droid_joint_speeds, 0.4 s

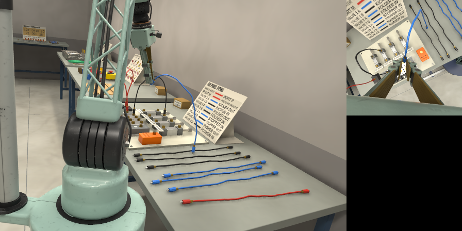R joints -2 15 109 -18 47 115, 715 -51 310, 18 -22 -96, -96 17 -22, 13. Torso joints 19. Base. Camera -617 -176 534, 96 -1 -29, 3 -99 13

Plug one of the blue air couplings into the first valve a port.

[-0.50, 0.44, -0.07, -0.93, 0.09, 0.52, 1.00, 0.000, 0.000, 0.000, 0.000]
